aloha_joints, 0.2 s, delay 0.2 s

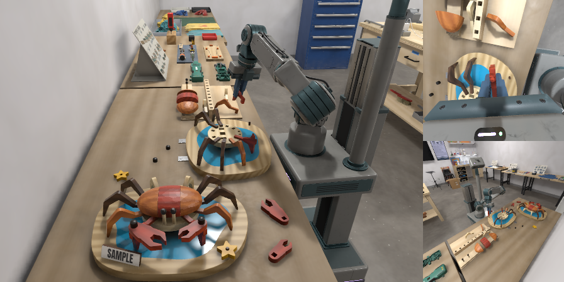R joints 112 -67 45 131 50 94 0, 340 -49 147, 17 -14 -98, -96 -22 -14, 10. Torso joints 392. Base. Camera 594 1050 593, -12 -86 -50, -99 14 0
[1.963, -1.175, 0.781, 2.286, 0.878, 1.643, -0.006, 0.09, 0.392, 0.000, 0.000, 0.000]

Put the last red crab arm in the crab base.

[1.901, -1.164, 0.811, 2.252, 0.828, 1.663, 0.377, 0.00, 0.392, 0.000, 0.000, 0.000]
